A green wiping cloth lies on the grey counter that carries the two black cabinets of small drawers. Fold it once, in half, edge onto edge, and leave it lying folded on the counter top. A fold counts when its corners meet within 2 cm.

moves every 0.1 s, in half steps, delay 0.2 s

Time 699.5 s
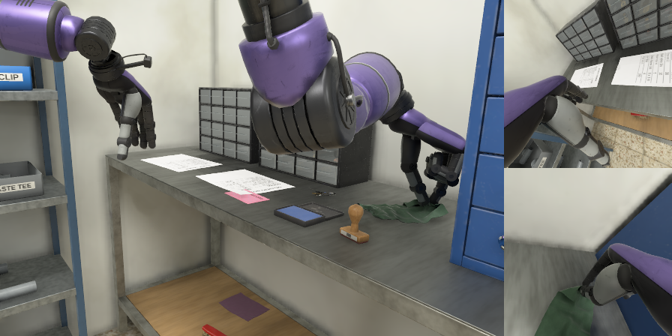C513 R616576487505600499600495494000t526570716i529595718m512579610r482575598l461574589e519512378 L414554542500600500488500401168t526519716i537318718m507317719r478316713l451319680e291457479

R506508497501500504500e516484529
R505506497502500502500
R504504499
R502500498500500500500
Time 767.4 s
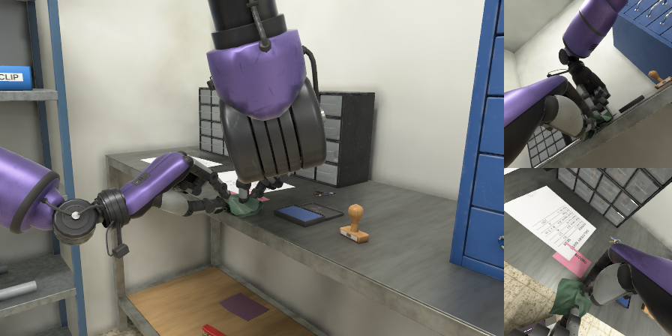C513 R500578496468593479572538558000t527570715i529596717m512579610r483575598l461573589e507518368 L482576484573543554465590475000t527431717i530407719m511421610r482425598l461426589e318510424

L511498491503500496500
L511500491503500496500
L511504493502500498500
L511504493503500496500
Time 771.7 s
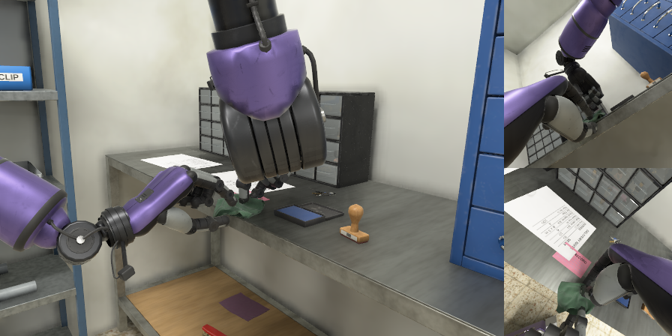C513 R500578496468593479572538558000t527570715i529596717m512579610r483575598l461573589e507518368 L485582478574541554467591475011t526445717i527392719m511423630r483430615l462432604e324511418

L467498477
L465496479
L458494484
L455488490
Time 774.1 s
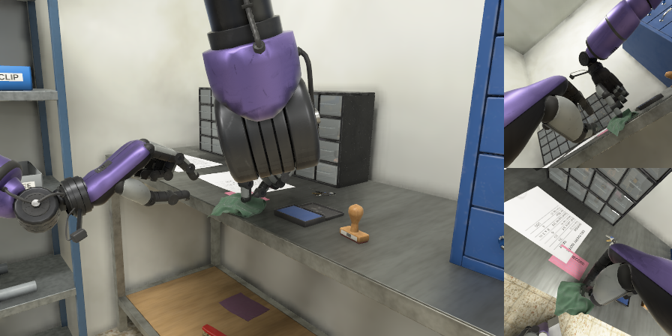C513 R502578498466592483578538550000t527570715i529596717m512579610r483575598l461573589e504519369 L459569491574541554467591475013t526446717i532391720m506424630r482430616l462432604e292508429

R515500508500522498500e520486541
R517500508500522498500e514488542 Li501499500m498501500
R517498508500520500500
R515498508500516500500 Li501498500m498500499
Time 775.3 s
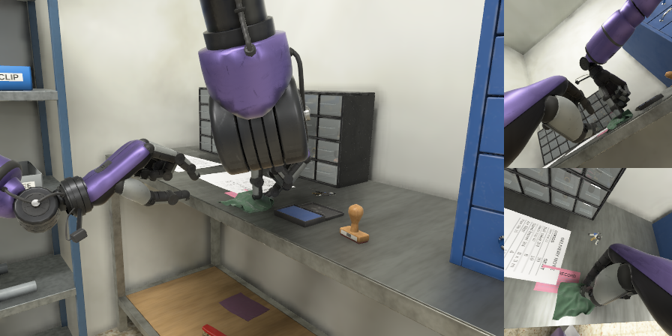C513 R510579503462593495590538522000t527570715i529596717m512579610r483575598l461573589e503518375 L459569491574541554467591475013t526446717i536391719m503423630r482429616l462432604e292508429

hold
hold
hold
hold
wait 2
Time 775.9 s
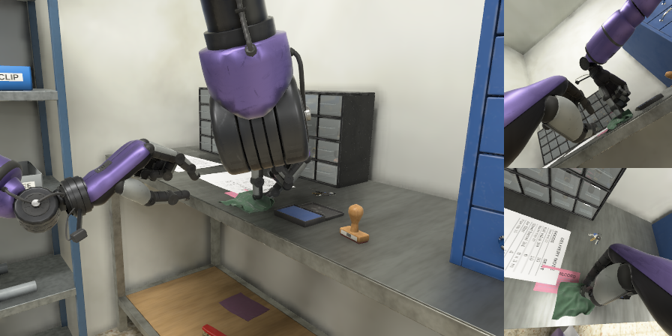C513 R510579503463593495590538523000t527570715i529596717m512579610r483575598l461573589e503518375 L459569491574541554467591475013t526446717i536391719m503423630r482429616l462432604e292508429

hold
hold
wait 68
R500496500497500495500t501513496i502488496m500500501r499500501l501500501
R502494502493500489500t500503499i500496499m500497506r500496505l501499503
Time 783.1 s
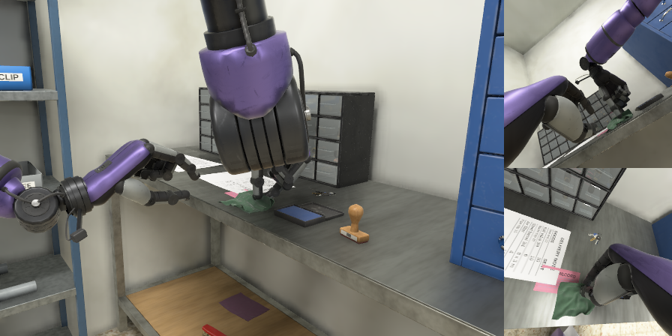C513 R510579503463593495590538523000t527570715i529596717m512579610r483575598l461573589e503518375 L459569491574541554467591475013t526446717i536391719m503423630r482429616l462432604e292508429

R501494504496498485500t499492502i499506502m499497514r500498509l502497508
R502496502503496482500t499488502i498510502m499499517r500498510l502496513
R502498498504492482500t499485502i498512502m499501512r500499506
R504496499506490483500t500493501i499505501m500500504r500500503l501499506
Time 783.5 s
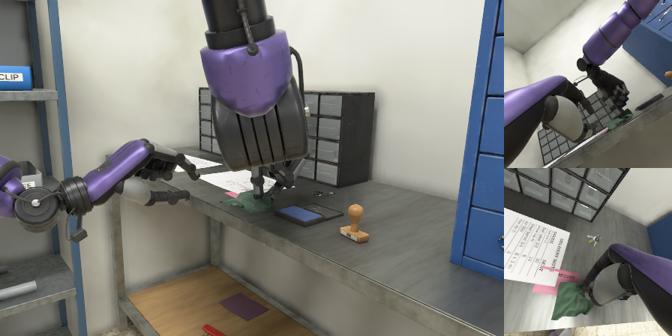C513 R511578504469595492592532522000t527569716i529597718m511575617r483572603l462571593e503517378 L459569491574541554467591475013t526446717i536391719m503423630r482429616l462432604e292508429

R506498503506488483500t500496500i499503500m500500502r500500504
R505498505506488483500t500498500i499503500
R507498505506486483500t500498500r500500504
R509496505508482485500i500502500r500499503
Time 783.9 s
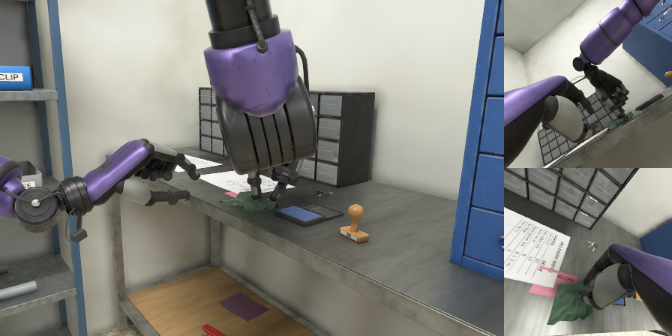C513 R513578505485599494594516531010t526556718i527607719m511576630r483571612l463568604e506517374 L459569491574541554467591475013t526446717i536391719m503423630r482429616l462432604e292508429

R507498507508482487500
R509498507508482489500m499500500e527490506
R509500507505482493500
R509498505505482497500i500501500
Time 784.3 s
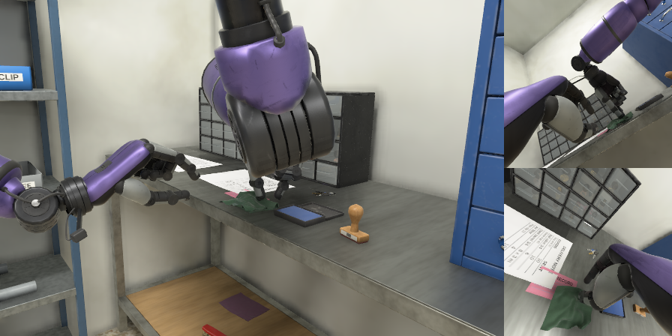C513 R515578507496600497591505542012t526554718i527609719m511576630r483571615l463568604e510517371 L459569491574541554467591475013t526446717i536391719m503423630r482429616l462432604e292508429

R507496505504486501500
R506490503502490500500
R502480502502490502500i499502500m501500499
R498470502502490502500
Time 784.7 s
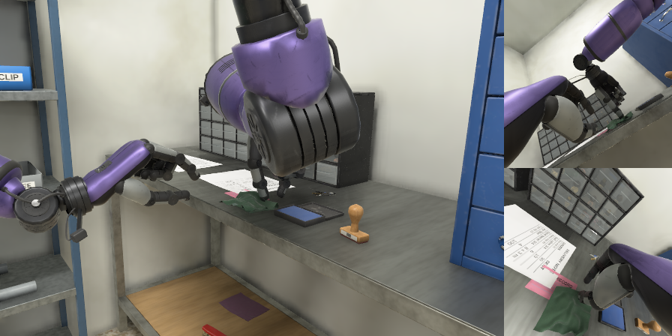C513 R518578509501600499584500554012t526554718i528608719m510577631r483570616l463568604e517515369 L459569491574541554467591475013t526446717i536391719m503423630r482429616l462432604e292508429

R498462498502492500500
R497458495500492500500
R496462497500492500500
R496470497m499499500
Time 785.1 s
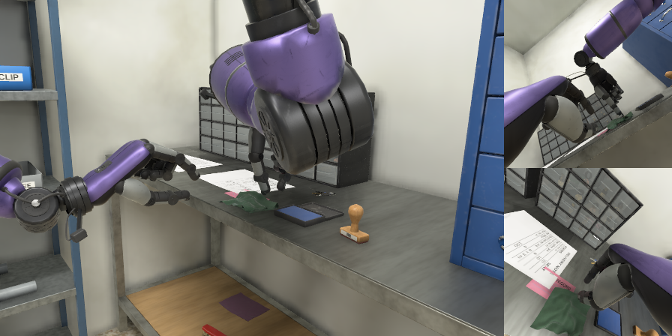C513 R517572510501600500581499559013t526554718i527610719m511577630r483570616l463568604e519514368 L459569491574541554467591475013t526446717i536391719m503423630r482429616l462432604e292508429

R499484496500498502500
hold
R500498498i501500500m499500500
hold
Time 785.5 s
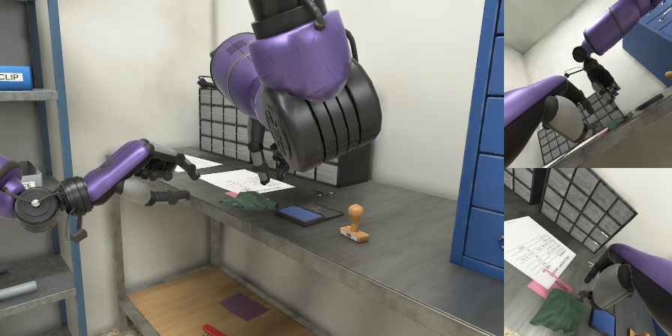C513 R517566510501600500578499562012t526554718i527610719m511576630r483570616l463568604e521514367 L459569491574541554467591475013t526446717i536391719m503423630r482429616l462432604e292508429

hold
Rm499500499
Ri500501500
hold
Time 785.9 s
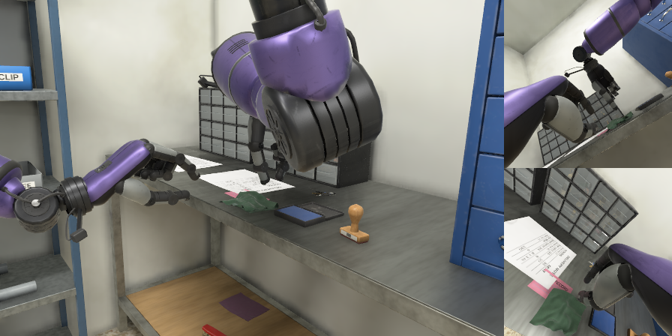C513 R517566510500600500578500562012t526554718i529609719m509577630r483570616l463568604e521513368 L459569491574541554467591475013t526446717i536391719m503423630r482429616l462432604e292508429

Ri500501500m498499500
Ri501501501
Rm498499500
Ri502502500
hold
Ri500501500m499500499
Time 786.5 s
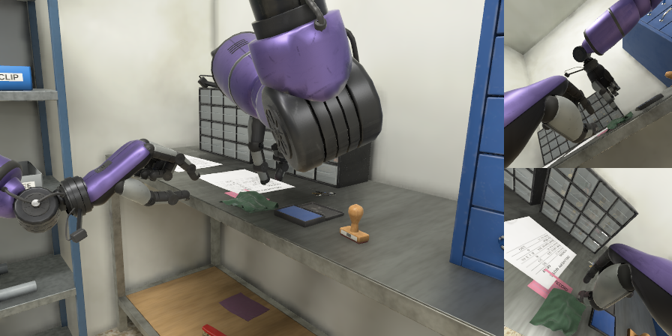C513 R517566510500600500578500562012t526554718i531609720m508576631r483570616l463568604e521513368 L459569491574541554467591475013t526446717i536391719m503423630r482429616l462432604e292508429

Ri500501500m499500499
Rm498500499
hold
Ri500502500
Ri501502501m498500500
hold
Ri501501500m498499500
Ri501501500m498499500
hold
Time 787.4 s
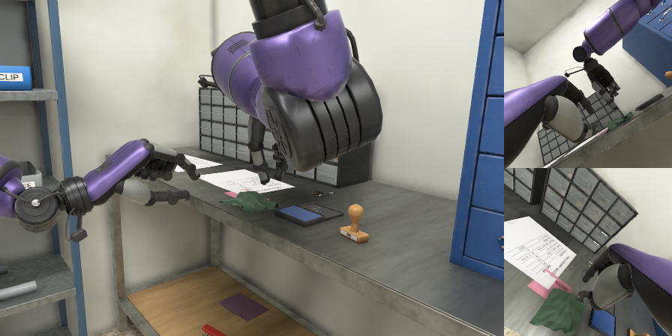C513 R517566510500600500578500562012t526554718i534609719m505577630r483570616l463568604e521513368 L459569491574541554467591475013t526446717i536391719m503423630r482429616l462432604e292508429

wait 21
L499496506502500502500
L500494516506500503500
L500492530507502505500
L503492539509502507500
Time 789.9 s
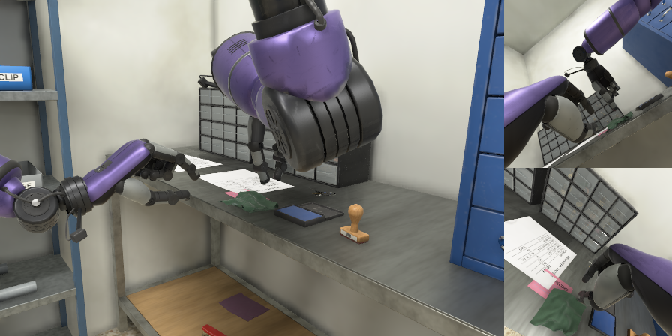C513 R517566510500600500578500562012t526554718i536608719m504576631r483570616l463568604e521513368 L459569492573541554467591476013t526446717i536391719m503423630r482429616l462432604e293508430

L507490551513502510500
L510490558514502512500
L513490562516502512500
L518490561516504512500
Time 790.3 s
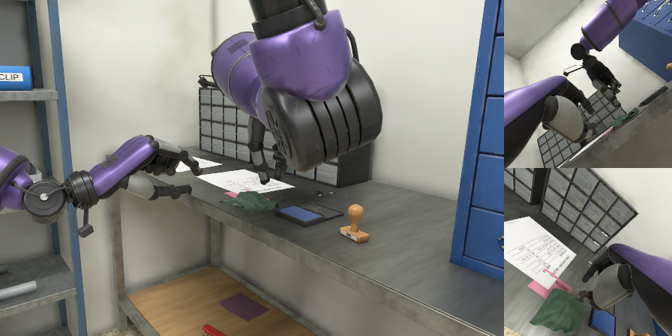C513 R517566510500600500578500562012t526554718i536608719m504576631r483570616l463568604e521514367 L460568500572540556462591483013t526446717i536391719m503423630r482429616l462432604e294505435

L522488560514504512500
L522490560514502514500
L526490556514500514500
L528490557514500514500
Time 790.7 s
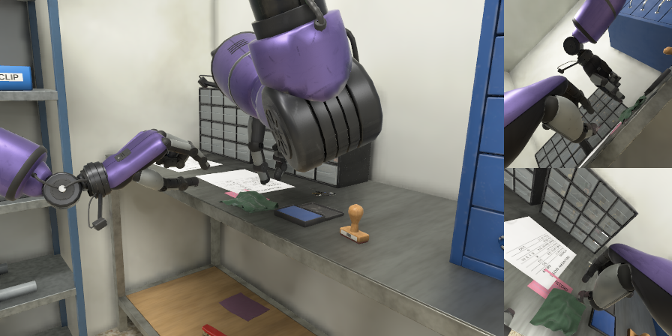C513 R517566510500600500578500562012t526554718i536608719m504576631r483570616l463568604e521514367 L464566516570539560454589497013t526446717i536391719m503423630r482429616l462432604e303498445

L531492553514502514500
L533490553514502514500
L535490551514502512500
L535492549514500514500
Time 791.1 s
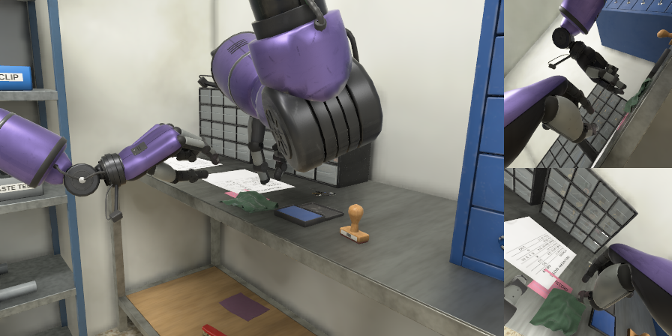C513 R517566510500600500578500562012t526554718i536608719m504576631r483570616l463568604e521514367 L470565527568538563447585507013t526446717i536391719m503423630r482429616l462432604e311494449

L536494547514500514500
L536492543514500514500
L528490532510498512500
L518492519507498509500
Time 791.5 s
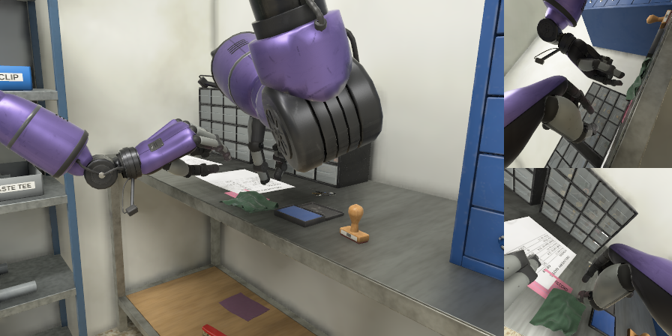C513 R517566510500600500578500562012t526554718i536608719m504576631r483570616l463568604e521514367 L479564540567535566440578519013t526446717i536391719m503423630r482429616l462432604e331487452

L511496510505498507500
L507490507505498505500
L506486499
L501488494
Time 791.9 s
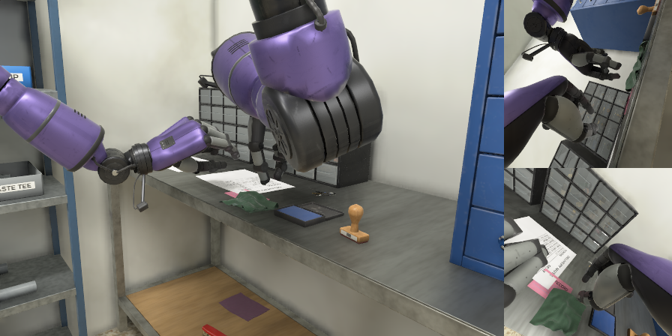C513 R516566510500600500578500562012t526554718i536608719m504576631r483570616l463568604e521514367 L483563546566533567437574525013t526446717i536391719m503423630r482429616l462432604e342484449

hold
hold
hold
hold
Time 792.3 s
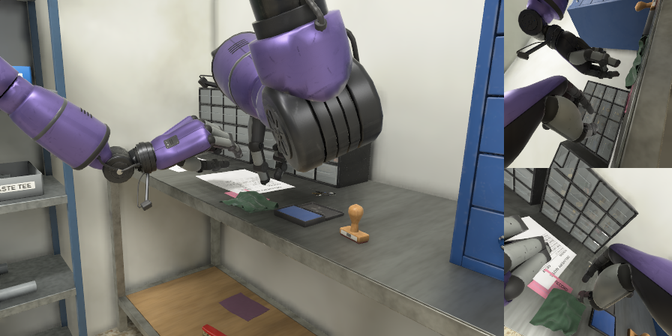C513 R517566510500600500578500562012t526554718i536608719m504576631r483570616l463568604e521513368 L484563548565533568436573525013t526446717i536391719m503423630r482429616l462432604e344484449

hold
hold
hold
hold
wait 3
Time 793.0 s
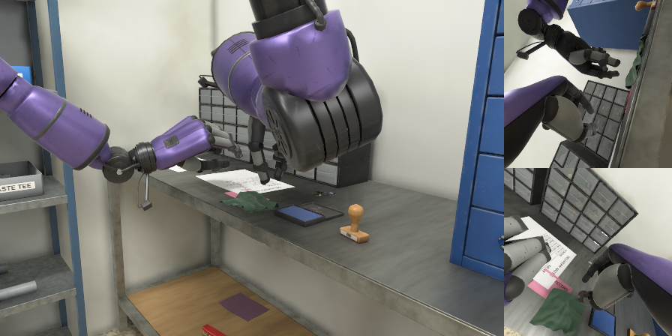C513 R517566510500600500578500562012t526554718i536608719m504576631r483570616l463568604e521514367 L484563548565533568436573525013t526446717i536391719m503423630r482429616l462432604e343484449

hold
hold
hold
hold
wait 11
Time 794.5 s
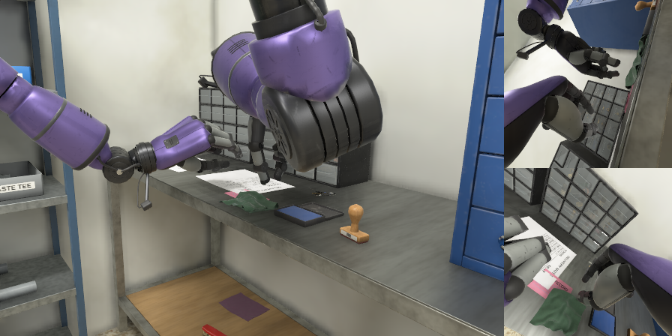C513 R517566510500600500578500562012t526554718i536608719m504576631r483570616l463568604e521514367 L484563548565533568436573525013t526446717i536391719m503423630r482429616l462432604e343484449

hold
hold
hold
hold
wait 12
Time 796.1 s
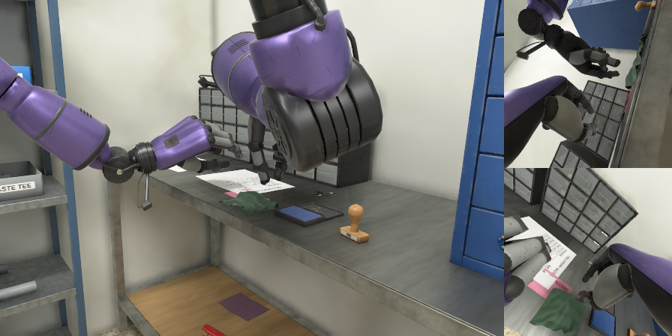C513 R517566510500600500578500562012t526554718i536608719m504576631r483570616l463568604e521514367 L484563548565533568436573525013t526446717i536391719m503423630r482429616l462432604e343484449

hold
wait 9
R495500491500492500500
R490502482498484500500
R486504472498474500500e534486489
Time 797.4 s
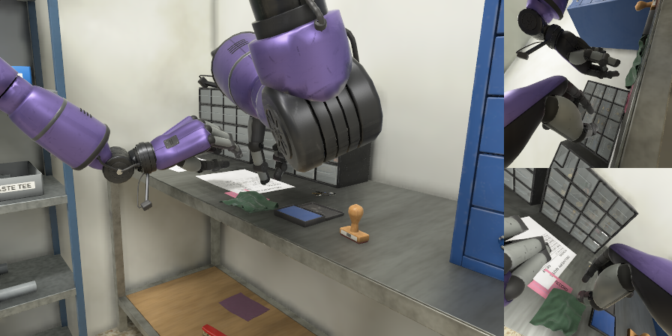C513 R517566510500600500578500562012t526554718i536608719m504576631r483570616l463568604e521514367 L484563548565533568436573525013t526446717i536391719m503423630r482429616l462432604e343484449

R483508465500468502500e546482476
R481512463500464502500
R481516465499462504500 L492488487500500502500
R480520469499464504500
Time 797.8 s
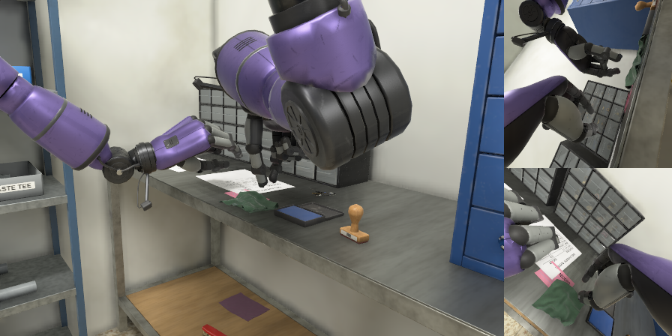C513 R514567505501600499566500575012t526554718i536608719m504576631r483570616l463568604e529511361 L484563548565533568436573525013t526446717i536391719m503423630r482429616l462432604e344484449

R484524471499466504500
R489526478501470504500 L490492486
R496524485501474504500
R497520492501480504500
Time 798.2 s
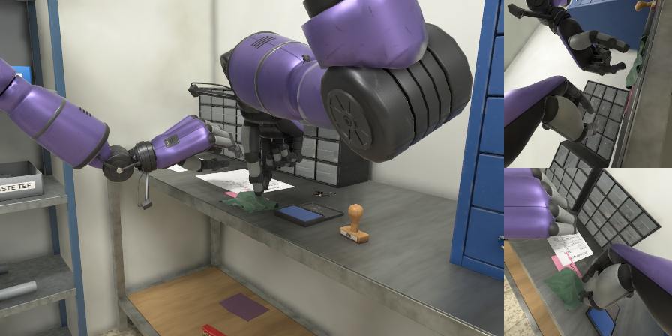C513 R510571499501600498544501590012t526554718i536609719m504576631r483570616l463568604e539506352 L484563548565534568436573525013t526446717i536391719m503423630r482429616l462432604e342483450

R499512496501486504500
R501506496
hold
hold
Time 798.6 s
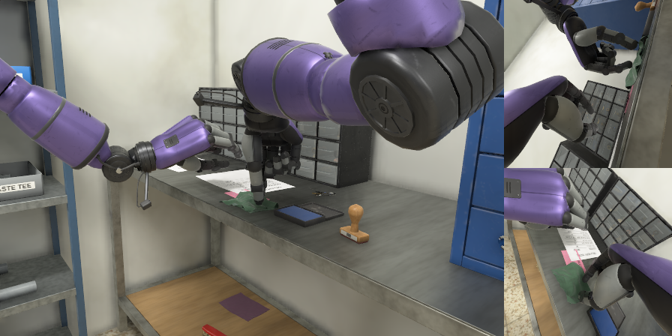C513 R509576498500600498528502596012t526554718i536609719m504576631r483570616l463568604e546502349 L484563548565534568436573525013t526446717i536391719m503423630r482429616l462432604e342483450

hold
hold
hold
hold
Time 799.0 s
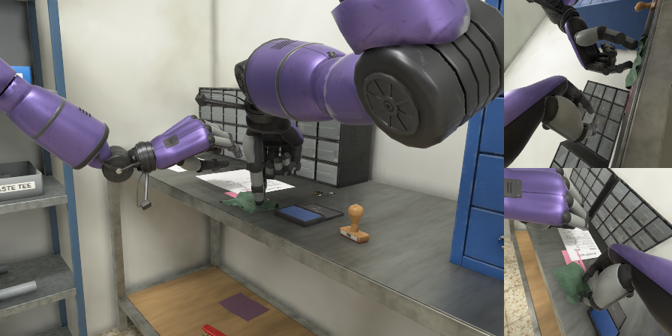C513 R509576498499600498528502596012t526554718i536609719m504576631r483570616l463568604e546502348 L484563548565534568436573525013t526446717i536391719m503423630r482429616l462432604e342483450

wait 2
R501504496t500499500i499503500m497500499
R501510494502502498500
R499512494504504499500t500499500
R499510496504504499500
R501508496504504499500
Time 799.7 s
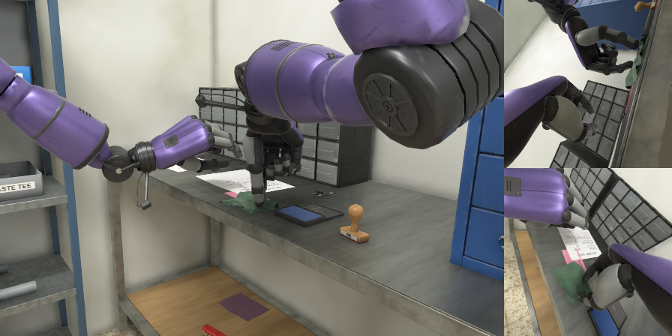C513 R509577497500600499529501596013t526553718i536608719m503576630r483570616l463568604e545502348 L484563548565534568436573525013t526446717i536391719m503423630r482429616l462432604e342483450

R501506496t501502500i497506500m502500500
Rt501506499i496502500m503500498r500500498l500501499
R500500498t501510498i496497499m504499494r500500495l501501495
Rt501513496i497490497m503499494r500500495
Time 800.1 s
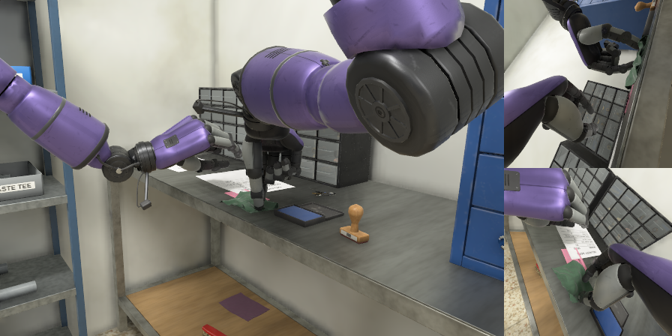C513 R509580497500600501531499595013t526553718i536610719m503576630r483570616l463568604e543504346 L484563548565534568436573525013t526446717i536391719m503423630r482429616l462432604e342483450

Rm502500494r500500495l501501496
Rt500503499i498497499m502500494r500501495l501501496
R499500496t500498501i498502500m502500495r500501495l501501496
R499502496i498503501m501500495r500501495l501501496
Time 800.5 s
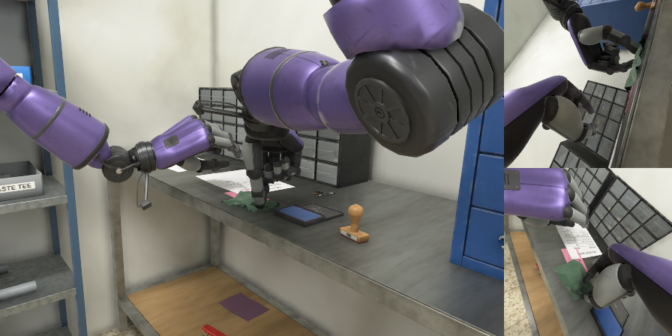C513 R509580497500600501531499595000t527567714i531603716m508576622r483570609l463570598e543504346 L484563548565534568436573525013t526446717i536391719m503423630r482429616l462432604e342483450

R500504498t500497501i498503501m501500495r500501495l500501496
R500504498t499496501i498504501m501500495r499501495l500501496
R500504498t499495502i498504501m501502497r499502497l500501497
Rt499495502m500502500r499502500l500500501
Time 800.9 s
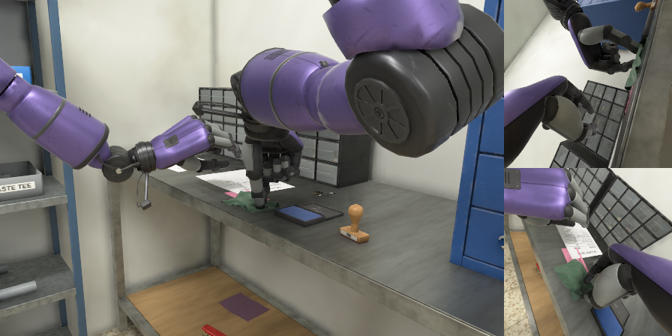C513 R509580497500600501531499595000t527565715i529606717m510576615r483572603l463571593e543504346 L484563548565534568436573525013t526446717i536391719m503423630r482429616l462432604e342483450

Rt499495502i498503501m500501504r500501503l501499503
Rt500495502i499502501m500500506r500499505l501498505
R499506494m500499507r500499505l501498505
R495506491m500500507r500499505l501499505
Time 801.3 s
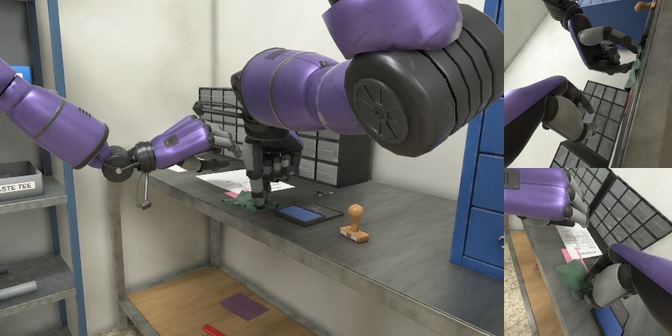C513 R509580498500600501531499595004t527563716i527611719m511577615r483573603l462571593e543504346 L484563548565534568436573525013t526446717i536391719m503423630r482429616l462432604e342483450

R491506489m500500506r500499504
R490508486t500496501m500500505r500499504l501500503
R486506484
R484506484m500500503r500500502l500499502
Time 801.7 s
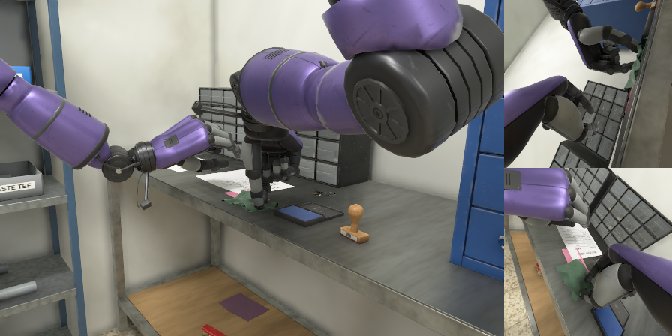C513 R508580497500600501531499595005t526562717i527612719m511576624r483571610l463569599e542504345 L484563548565534568436573525013t526446717i536391719m503423630r482429616l462432604e342483450

R482508483r500500502
R482506483l500500501
R482506481l501500501
R482506481m499500501r500500501
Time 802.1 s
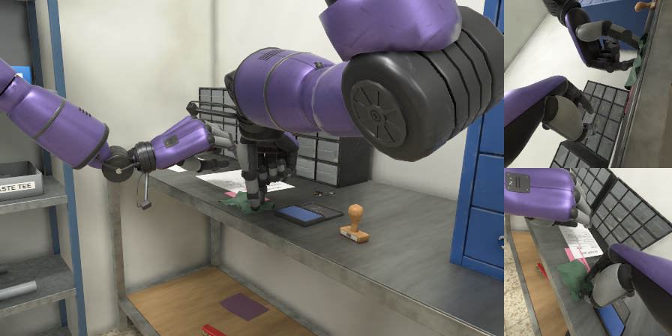C513 R506580495500600502531498595005t526563716i527612719m511576627r483571612l462568602e541505344 L484563548565534568436573525013t526446717i536391719m503423630r482429616l462432604e342483450

R482506481
R482506483
R486508484
R488506486m500501501
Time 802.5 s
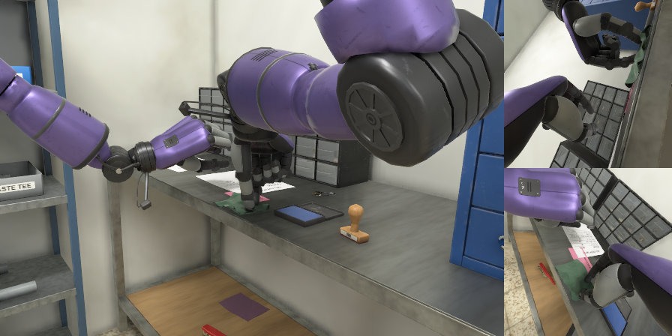C513 R502580492500600502531498595005t526562717i527612719m511575627r483571614l463568603e540506342 L484563548565534568436573525013t526446717i536391719m503423630r482429616l462432604e342483450

R490506488
R490506488
R491506491
hold
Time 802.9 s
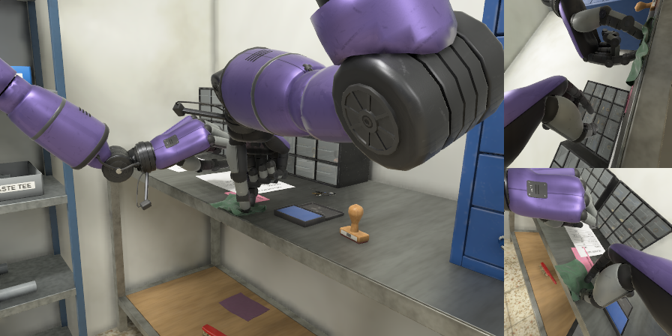C513 R500580490501600502531498595005t526562716i527612719m511576628r483571614l463568603e538506340 L484563548565534568436573525013t526446717i536391719m503423630r482429616l462432604e342483450

R497506494
hold
hold
hold
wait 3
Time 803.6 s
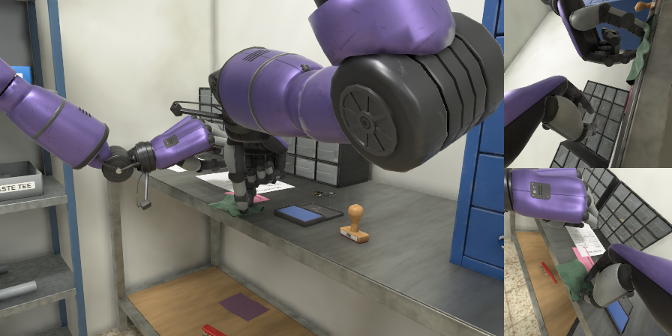C513 R499580489500600501531499595005t526562716i527612719m511576628r483571614l463568603e538507340 L484563548565534568436573525013t526446717i536391719m503423630r482429616l462432604e342483450

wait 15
R497504494
R495504493500496500500
R493506493500494500500
R493506493500492500500
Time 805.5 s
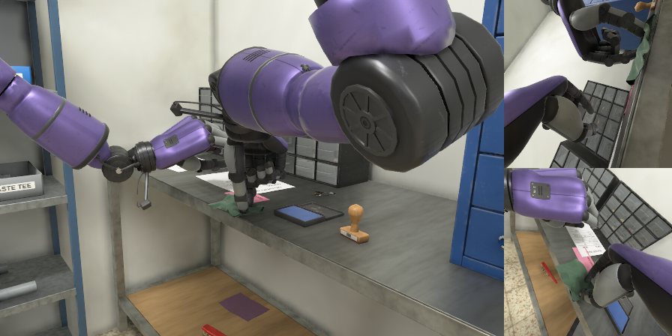C513 R498580489500600501531499595006t526562717i527612719m511576628r483571614l463568603e538506340 L484563548565534568436573525013t526446717i536391719m503423630r482429616l462432604e342483450

R493506491500492500500
R493506491500490502500
R493506491500492502500
R493506491500492502500
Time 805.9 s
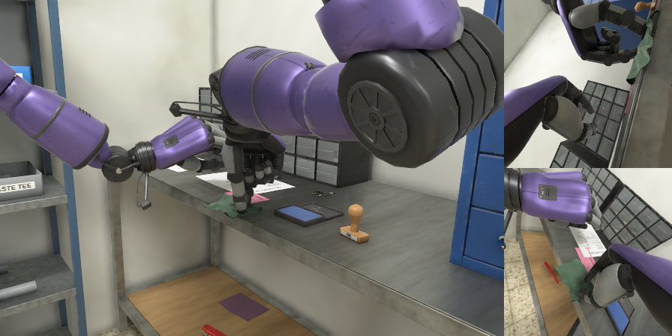C513 R497580488501600501526499597005t526562717i527612719m511576628r483571614l463568603e540505340 L484563548565534568436573525013t526446717i536391719m503423630r482429616l462432604e342483450

R493504491
R495504493500498500500
hold
hold
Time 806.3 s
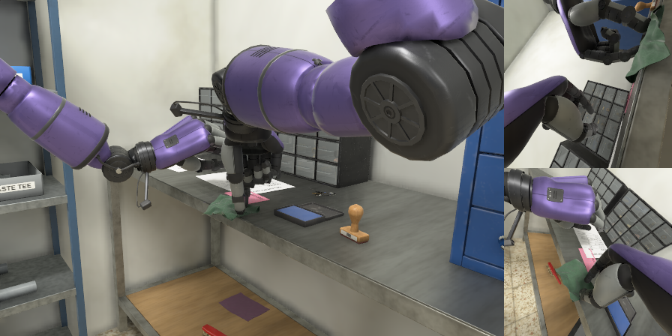C513 R496580487500600501520499598006t526562717i527612719m511576628r483571614l463568603e543504339 L484563548565534568436573525013t526446717i536391719m503423630r482429616l462432604e342483450

R501506496
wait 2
L489500478500496498500
L482500467503490496500
L474500452505484495500
